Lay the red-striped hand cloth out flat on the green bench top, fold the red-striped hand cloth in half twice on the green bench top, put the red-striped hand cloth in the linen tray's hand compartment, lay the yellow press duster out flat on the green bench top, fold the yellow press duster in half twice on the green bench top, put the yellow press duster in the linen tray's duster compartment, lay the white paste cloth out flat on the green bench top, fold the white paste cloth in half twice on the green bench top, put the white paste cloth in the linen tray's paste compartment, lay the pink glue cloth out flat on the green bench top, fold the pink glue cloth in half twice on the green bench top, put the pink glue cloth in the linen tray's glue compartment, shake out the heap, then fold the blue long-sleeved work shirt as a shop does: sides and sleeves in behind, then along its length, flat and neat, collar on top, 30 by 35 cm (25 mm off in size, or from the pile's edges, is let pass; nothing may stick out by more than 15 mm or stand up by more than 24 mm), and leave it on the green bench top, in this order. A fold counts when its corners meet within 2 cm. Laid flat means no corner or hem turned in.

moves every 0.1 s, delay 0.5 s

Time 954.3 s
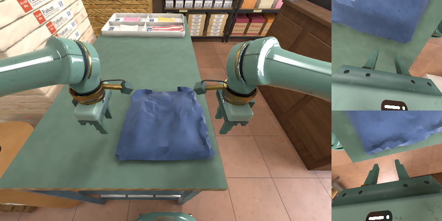C552 R548592303505600502501498600045e615549287 L458593306495600498499498400045e392546285 E500552

hold
hold
R500501500
hold
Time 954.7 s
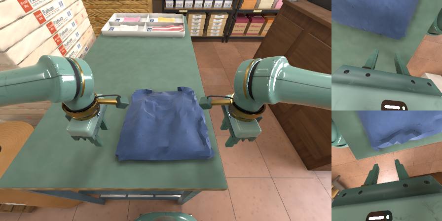C552 R550595297507600501501499600045e618550284 L456596299494600497499497400045e389547283 E500552

hold
hold
R499509499 L501509500
R499518499 L503518499
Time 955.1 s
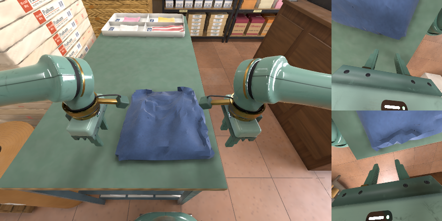C552 R550595297507600501501499600045e618550284 L456596299494600497499497400045e389547283 E500552

R499522500500500501500e499521494 L503523499500500499500
R499521500 L503522499
R498521499 L503521498e502520495
R498521499 L503521498
R498521499500500501500 L502522499501500499500
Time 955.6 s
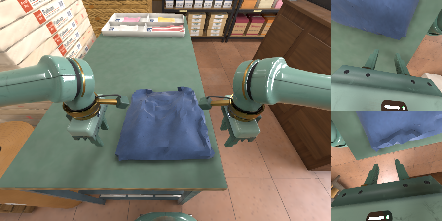C552 R550597297507600501501499600045e618551284 L456597300494600497499497400045e390548283 E500552

R498520498 L503520499
R496512498 L504512499
R495504499 L505504499
R494500500 L505500499
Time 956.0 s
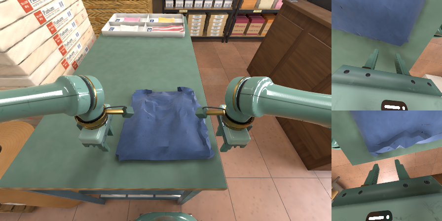C552 R549608297506600501501499600045e617562282 L458609299495600497499497400045e391559281 E500552

R494500500 L505499499
R494500499 L506499499
R495500499 L506500499
R495499500 L506500499
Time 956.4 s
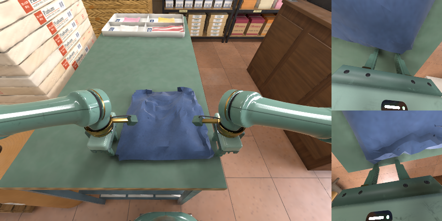C552 R548615297505600501501499600045e616566280 L459615299496600497499497400045e392563280 E500552

R494499500 L506500499
R493499500 L505500500
R495499500 L504500500
R503499500e502503498 L498499499
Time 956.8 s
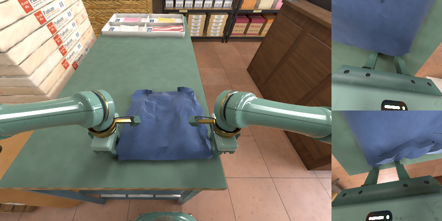C552 R546615297505600501501499600045e614566282 L462615299496600498499497400045e394563282 E500552

R510498500 L491498499
R514497499 L487498500
R514497501 L487498502
R510499512 L491499512
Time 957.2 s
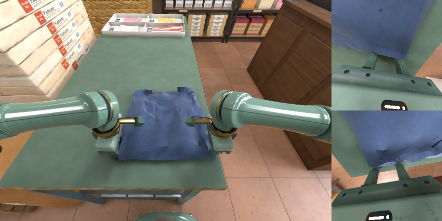C552 R543615297505600501501499600045e612566284 L464616299496600497499497400045e395564284 E500552

R504499525 L497500523
R501499531 L500500530
R500499531 L500500531
R500499530 L500499531
